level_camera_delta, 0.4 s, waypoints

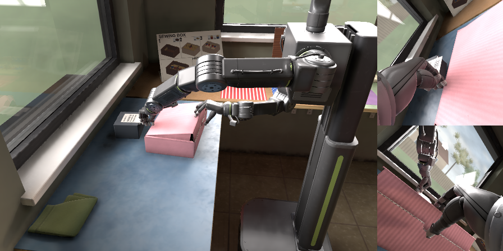R 34 636 1110, -73 67 16, -65 -75 14, 45, tips 8 -10 103, 18 46 106, 3 48 106, -10 45 102, -23 41 92. L -166 661 1093, -4 100 7, 48 9 -87, 0, tips 11 -56 95, 17 -34 102, 3 -39 102, -10 -42 102, -23 -44 91. Base. Camera 753, -1 52 85, 100 1 0

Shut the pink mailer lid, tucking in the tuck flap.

R502514500500500500499t500500500i500498499m500500500r500500500l500500500 L501504500500500500500t506486490i498512493m501503498r500500500l500500500 B500500500
